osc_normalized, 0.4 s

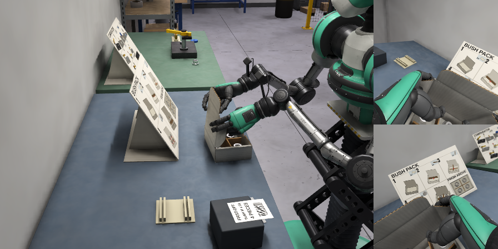R 524 -82 140, 52 65 -56, 77 -64 -4, 50, tips 15 14 124, 24 80 126, 6 80 125, -10 40 66, -22 40 59. L 518 29 137, 56 -62 -56, -72 -69 4, 50, tips 15 -14 125, 24 -79 125, 6 -80 125, -10 -40 66, -21 -39 60. Base. Camera 712 1135 717, -6 -88 -47, -100 8 -1

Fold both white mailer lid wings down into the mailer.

[0.091, -0.004, 0.004, -0.003, -0.002, -0.049, -0.02, 0.000, 0.000, 0.000, 0.000, 0.000, 0.000, 0.006, -0.006, 0.006, 0.000, 0.000, 0.000, 0.000, 0.000, 0.000, 0.106, -0.005, 0.004, 0.004, 0.000, -0.048, -0.04, 0.000, 0.000, 0.000, 0.000, 0.000, 0.000, 0.000, 0.000, 0.000, 0.000, 0.000, 0.000, 0.000, 0.000, 0.000, 0.000, 0.000, 0.000]
